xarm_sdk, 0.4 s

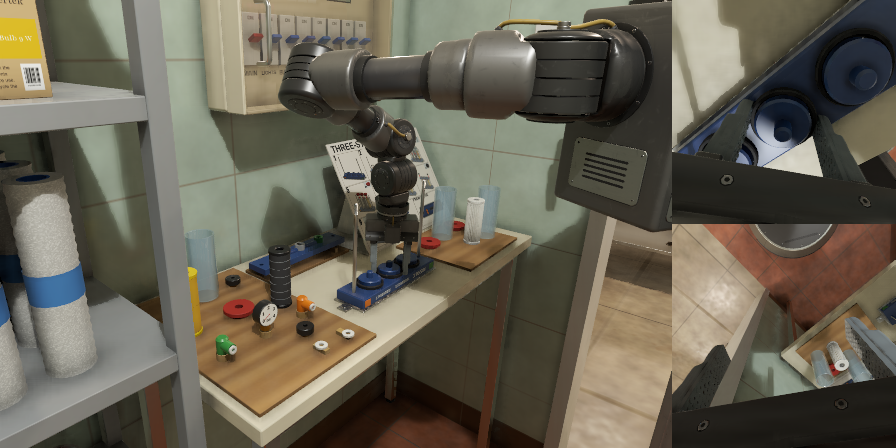R 291 -126 423, 0 0 -100, 0 100 0, 110. L 434 306 30, 1 0 -100, -36 -93 0, 57. Base. Camera -445 726 481, 89 -30 -34, -31 -95 1
right.set_servo_cartesian([291.3, -125.6, 422.5, 179.9, 0.0, 179.9])
right.set_gripper_position(850)
left.set_servo_cartesian([433.7, 306.1, 30.2, 180.0, -0.4, -21.2])
left.set_gripper_position(444)
base.move(0.0, 0.0, 0.0)

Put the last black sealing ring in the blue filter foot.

right.set_servo_cartesian([291.1, -125.3, 422.5, 179.9, 0.0, 179.9])
left.set_servo_cartesian([433.7, 306.3, 28.9, 180.0, -0.5, -21.2])
left.set_gripper_position(559)
